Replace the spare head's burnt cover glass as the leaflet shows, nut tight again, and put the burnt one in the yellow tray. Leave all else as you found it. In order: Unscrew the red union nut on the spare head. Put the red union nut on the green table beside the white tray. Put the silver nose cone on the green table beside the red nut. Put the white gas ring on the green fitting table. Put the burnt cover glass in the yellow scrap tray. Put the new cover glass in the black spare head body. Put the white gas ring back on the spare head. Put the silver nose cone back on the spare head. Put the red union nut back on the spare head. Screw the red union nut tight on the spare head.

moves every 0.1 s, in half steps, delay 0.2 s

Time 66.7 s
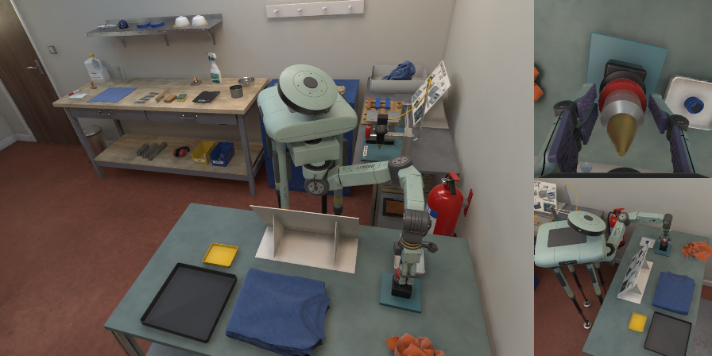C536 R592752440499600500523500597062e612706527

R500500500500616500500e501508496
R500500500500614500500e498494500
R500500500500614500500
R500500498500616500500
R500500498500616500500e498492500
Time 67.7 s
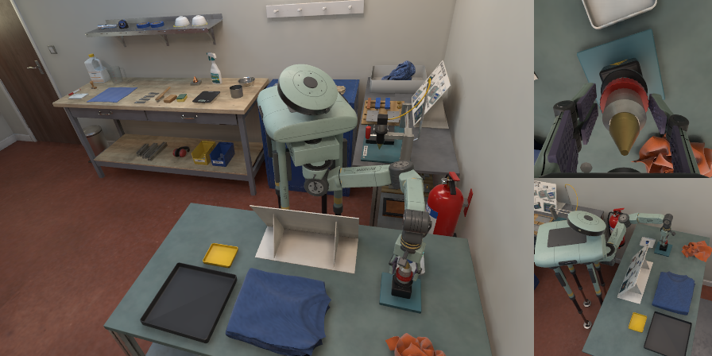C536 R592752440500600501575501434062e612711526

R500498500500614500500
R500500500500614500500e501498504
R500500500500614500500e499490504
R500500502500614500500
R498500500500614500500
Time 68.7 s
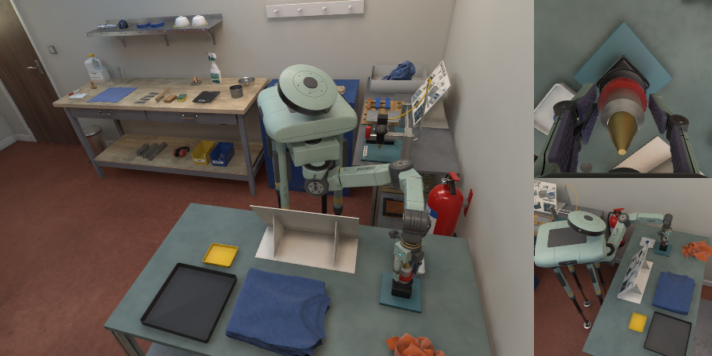C536 R593751440501600499407500462062e612710526

R498500500500532500500
R500500500500514500500
hold
hold
R500500500500500500479
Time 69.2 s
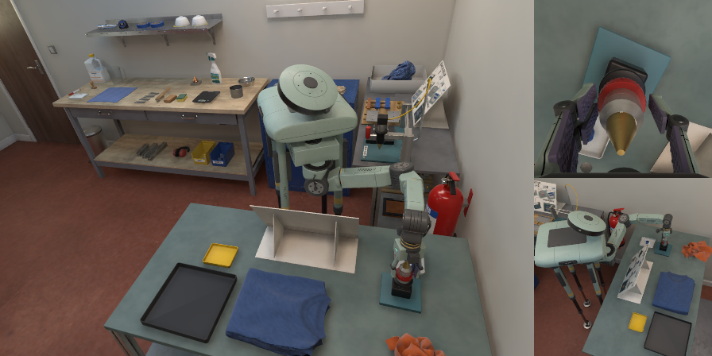C536 R593752440500600499400500496062e613712526

hold
hold
hold
hold
hold
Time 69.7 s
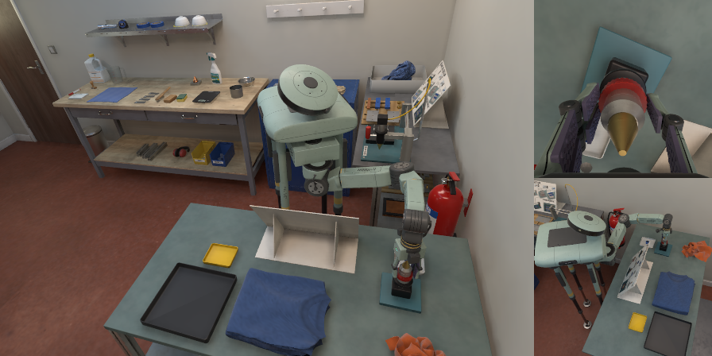C536 R593752440500600499400500496055e613712526

R500500502500482500500
R500500502500452500500
R500500502500422500500
R500500502502400500500
R500500502502388500500e493472504
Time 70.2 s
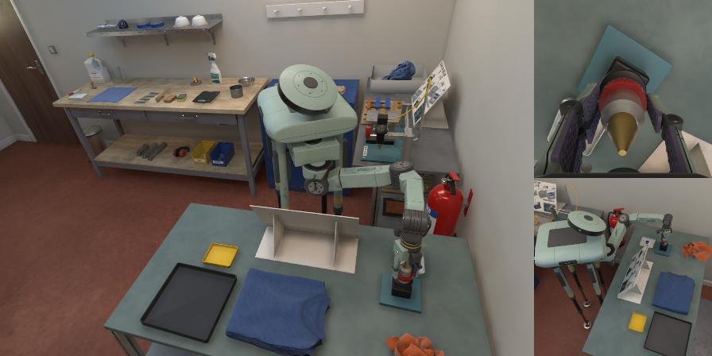C536 R593752440501600499404500473054e613711526

R500500502500386500500
R500500500500384500500
R500500500500382500500
R500500500500382500500
R498500500500384500500
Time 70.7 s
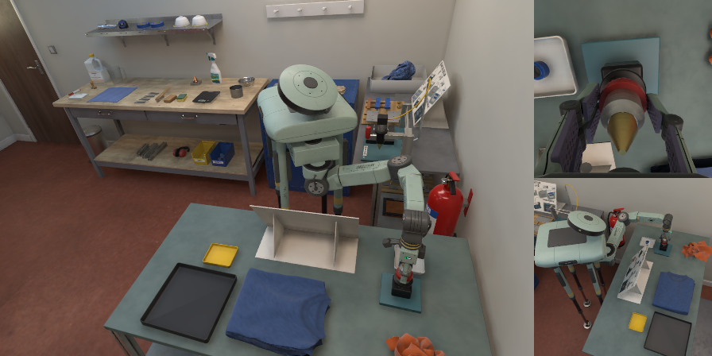C536 R593752440501600500471500404054e611705527

R498500500500386500500
R500500500500386500500e500496502
R500500502500384500500
R498500501500386500500e502506500
R498500500500386500500e500502500
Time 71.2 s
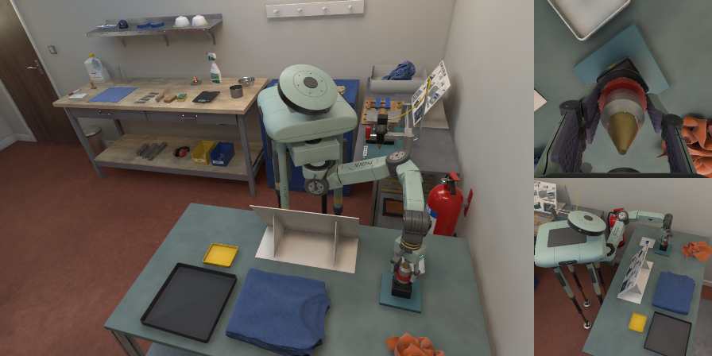C536 R593752440501600501568500427054e609700528

R498500500500384500500e498494501
R498500500498386500500e502504500
R498500500498384500500
R498500500500386500500e500498502
R498500500500384500500e502504499
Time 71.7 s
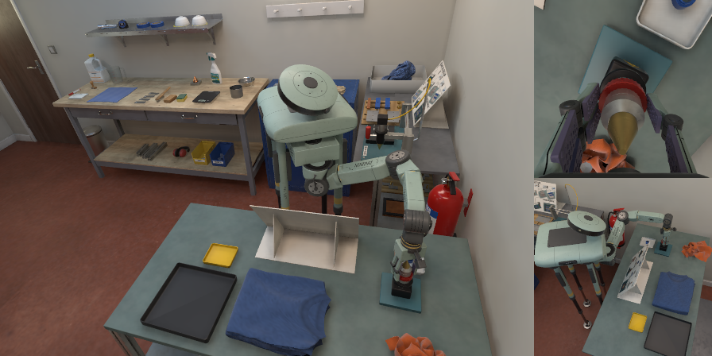C536 R592751440500600501598500521054e610700528

R498500500500384500500
R500500500500386500500e502506499
R500500500500384500500
R498500500500384500500e500502500
R498500500500384500500e502506499
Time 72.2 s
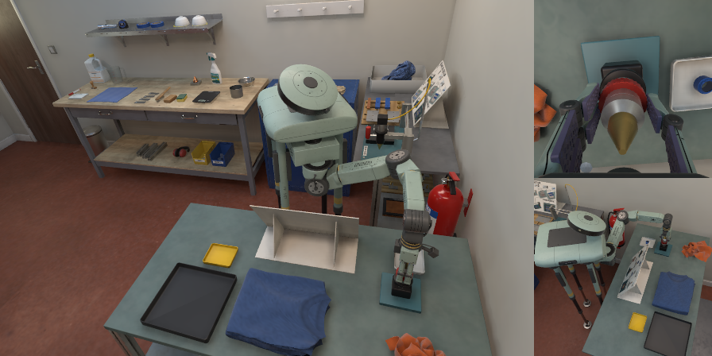C536 R592751440499600500531500595054e610700528

R498500500500384500500
R498500500500390500500
R500500500500400500500
R500500500500426500500
R500500500500462500500
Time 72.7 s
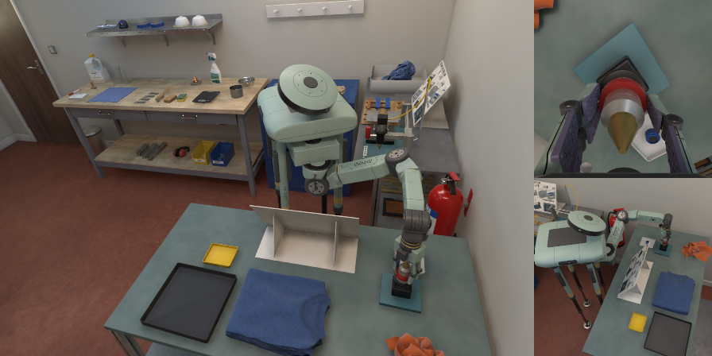C536 R593751440500600499435500576054e609698529

hold
hold
R500500500500500500515
R500500500500500500508
hold
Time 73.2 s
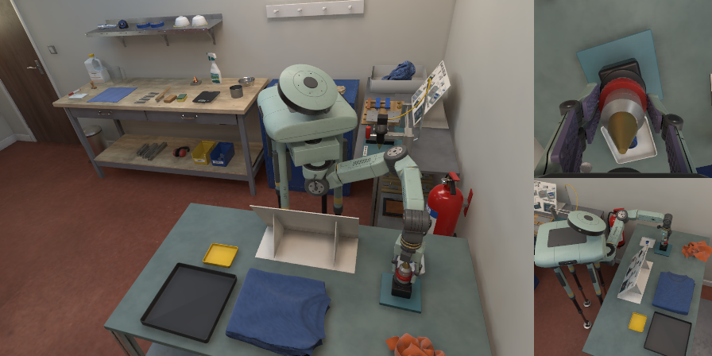C536 R593751440500600499418500558054e608695529

R500500500
R500500500500506500500
R500500500500528500500
R500500500500556500500
R500500500500582500500e511528496
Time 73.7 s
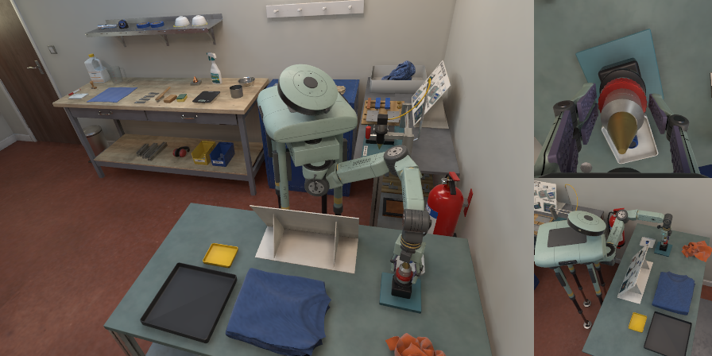C536 R593751440500600499421500561063e608695529

R500500500500602500500
R500500500500610500500
R500500500500614500500
R500500502500614500500
R500502500500614500500
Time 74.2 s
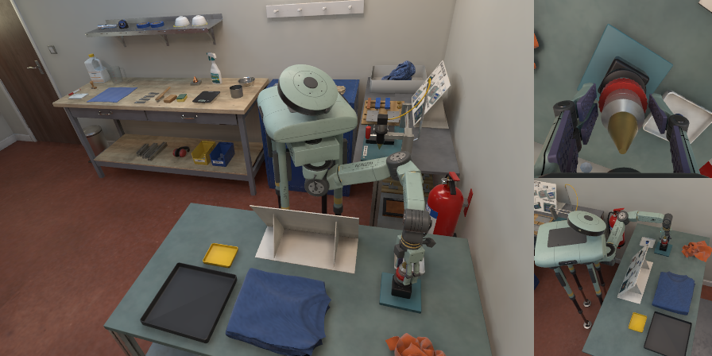C536 R592751440499600500491500600062e610702528

R500500500500614500500
R500500500500614500500
R500500500500614500500
R500500500500616500500
R500500500500612498500e499498498
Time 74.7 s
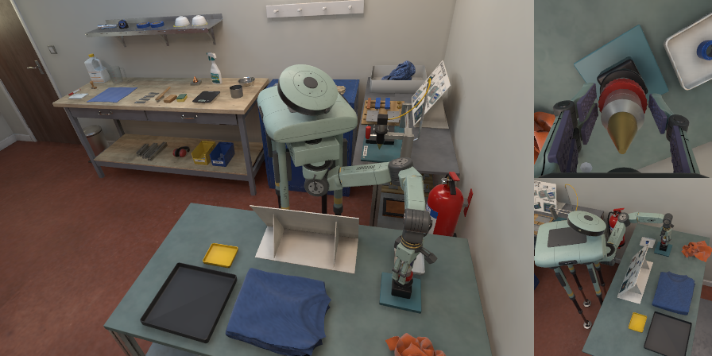C536 R592751440499600500581501559062e612708527

R500500500500612500500
R500500500500612500500
R500500498500616500500e502508500
R500502500500614500500e497486503
R500500502500612500500
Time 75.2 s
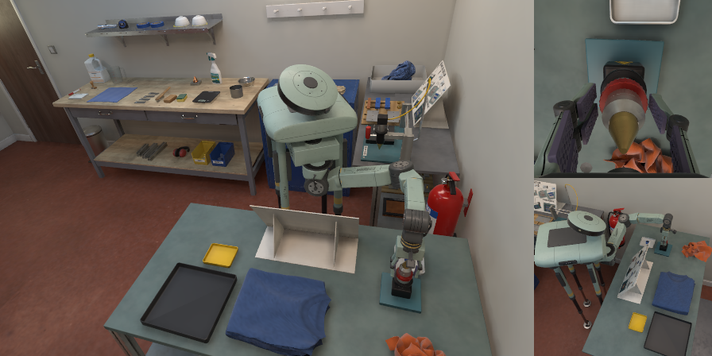C536 R592751440500600501592500461062e612710526

R500500500500614500500
R500500498500612500500e500502500
R500500498500614500500e498490501
R500498500500614500500
R500500500500614500500
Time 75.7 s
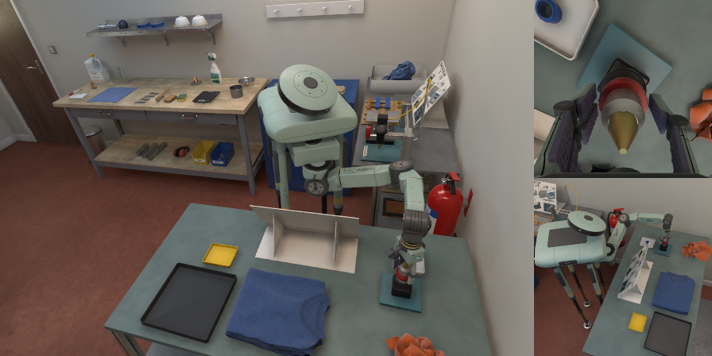C536 R593751440501600500514500401062e612710526

R498502500500616500500e500496502
R498502500500614500500
R500498500500610500500
R500500500500600500500
R502500500500584500500
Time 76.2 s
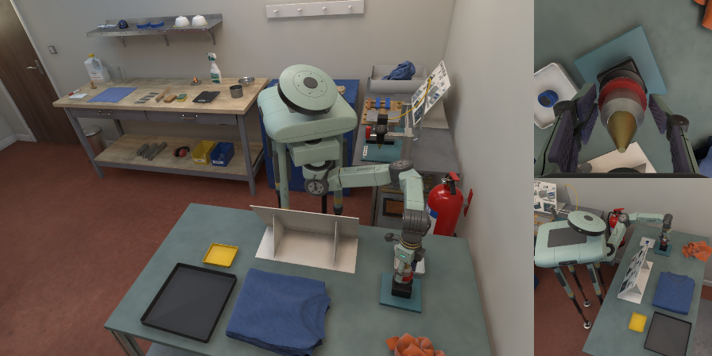C536 R593751440501600499422500437062e612710526

R500500502500562500500
R500500500500542500500
R500500500500522500500
R500500500
hold
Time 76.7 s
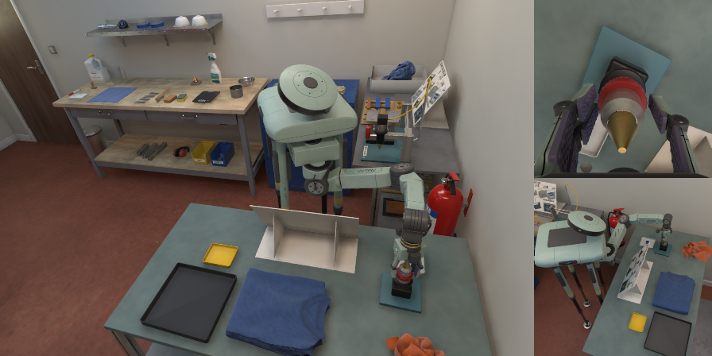C536 R593751440500600499400500492062e613713525

R500500500500500500479
hold
hold
hold
hold
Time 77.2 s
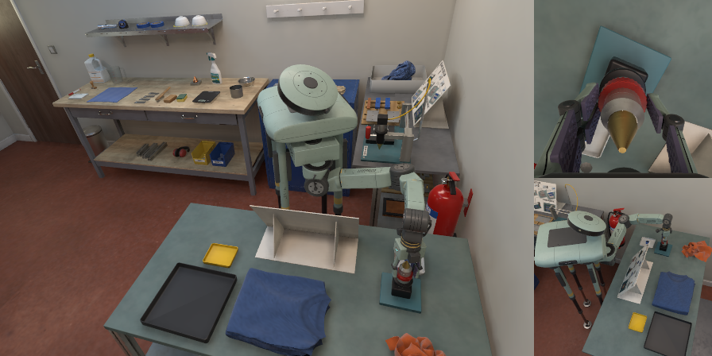C536 R593751440500600499400500494055e613714525

hold
R498500500500494500500
R498500500502468500500e497486503
R500500500502436500500
R500500500500408500500
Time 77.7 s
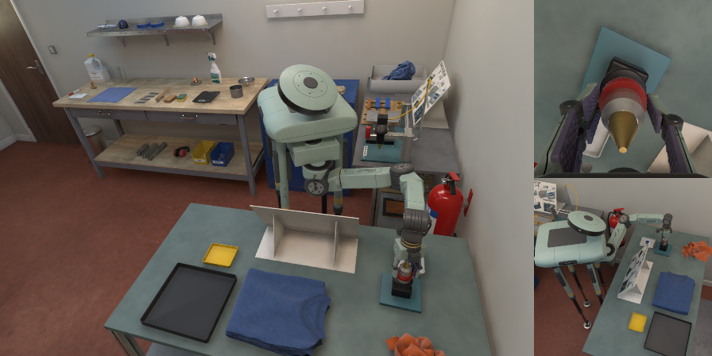C536 R593751440500600499401500490054e613713525

R500498500500394500500
R498498500500388500500
R500500500500384500500
R500500500500382500500
R500498500500384500500
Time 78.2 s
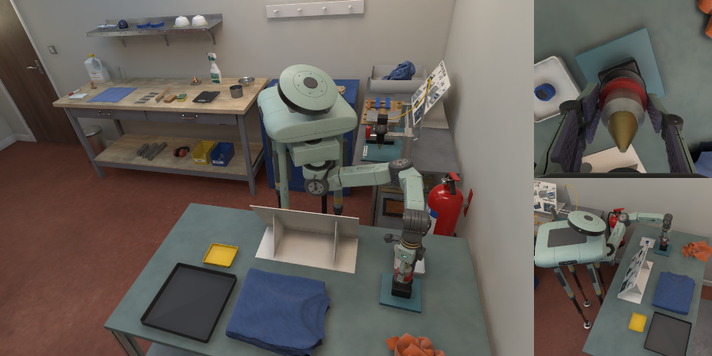C536 R593751440501600500444500417054e612708527

R500500500500384500500
R500500500500384500500
R500500500500382500500
R498500500500384500500e495486503
R498500501500384500500e500498500
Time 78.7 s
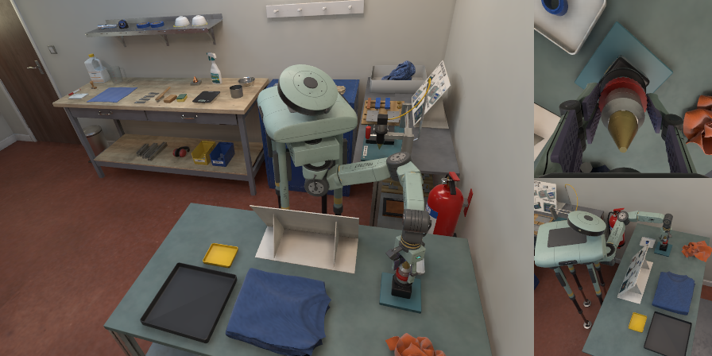C536 R592751440501600500544500410054e610702528

R498500501500384500500
R498500501500384500500e500500500
R498500501500386500500e502504500
R498500501500384500500
R498500501500386500500e502504500
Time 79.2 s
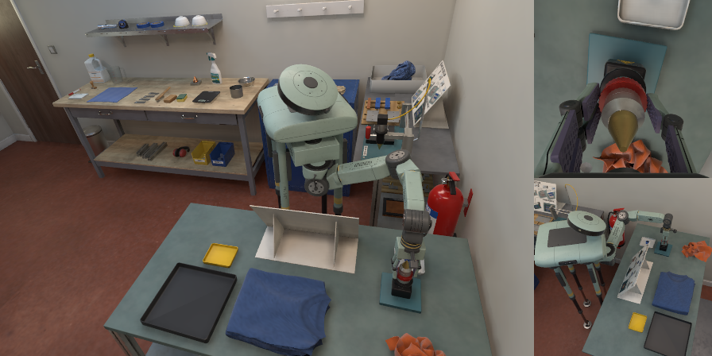C536 R592751440500600501600500493054e609700528

R498500501500384500500
R498500501500384500500e502504500
R498500501500384500500e502504500
R498500501500384500500e501502502
R498500501500384500500e502506500
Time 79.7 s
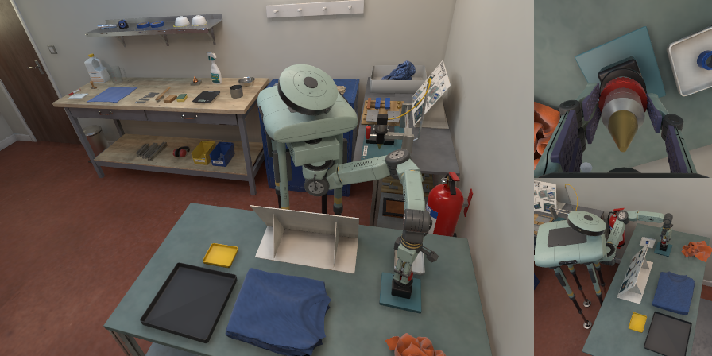C536 R592751440500600500557500582054e609699528

R498500501500384500500
R498500500500386500500e500500500
R498500500500386500500e502504499
R498498500500396500500
R498498500500410500500
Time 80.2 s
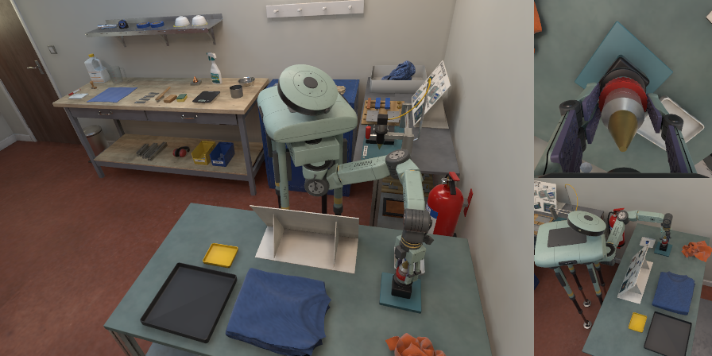C536 R593751440500600500457500590054e609700528

R498498500500446500500
R498500500500478500500
hold
hold
R498500500500502500515
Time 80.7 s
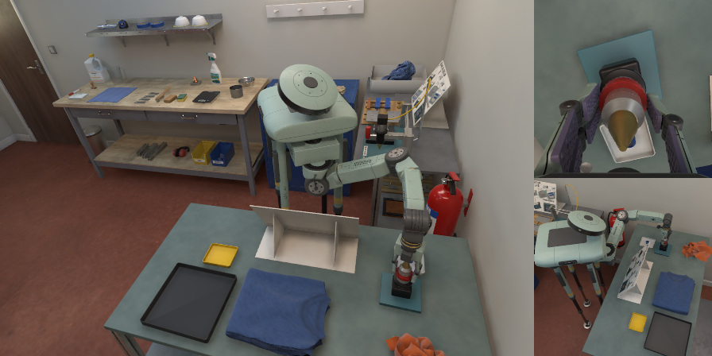C536 R593751440500600499417500555054e609697529

R498500500500502500508
hold
hold
R500500500500504500500
R500500500500526500500
